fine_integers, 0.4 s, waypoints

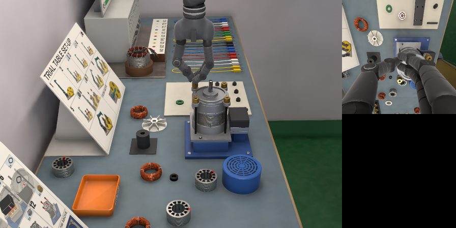R 724 -214 202, 0 0 -100, -96 -29 0, 0, tips 0 -8 175, 15 5 177, -15 5 177. Base. Camera 383 782 727, 33 -78 -53, -93 -37 -3
72415,-21354,20239,-25248,18659,51,0,0,-758,17506,1517,549,17720,-1517,548,17717,0,0,0

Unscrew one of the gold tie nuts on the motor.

72425,-21584,20210,-16434,26793,-20,32,0,-769,17580,1517,495,17673,-1517,496,17669,10,-4,0
